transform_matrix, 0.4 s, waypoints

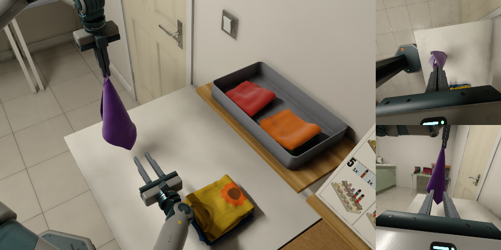R 539 -131 220, 3 100 -3, 100 -3 0, 29. L 547 109 427, 0 0 -100, 100 0 0, 3. Base. Camera 296 -793 1115, 37 58 -73, 84 -54 0
right matrix: -0.001 0.999 0.032 0.539 0.033 -0.032 0.999 -0.131 0.999 0.002 -0.033 0.220; gripper: 0.029
left matrix: -0.004 1.000 0.003 0.547 1.000 0.004 0.002 0.109 0.002 0.003 -1.000 0.427; gripper: 0.003
base: 0.000 0.000 0.000

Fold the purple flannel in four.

left matrix: -0.005 1.000 0.001 0.547 1.000 0.005 0.002 0.109 0.002 0.001 -1.000 0.427; gripper: 0.000
